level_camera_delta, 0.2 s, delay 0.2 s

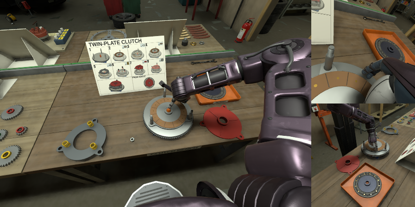R 98 499 397, -24 97 3, 65 14 75, 76, tips 13 -4 104, 20 85 105, 5 84 105, -9 36 47, -18 35 43. Base. Head -13 52. Camera 1436, 0 79 62, 100 0 0

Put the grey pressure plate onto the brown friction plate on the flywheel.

R500498500500500500504t500493499i500504499m500506500r500498506l501498506 B500500500
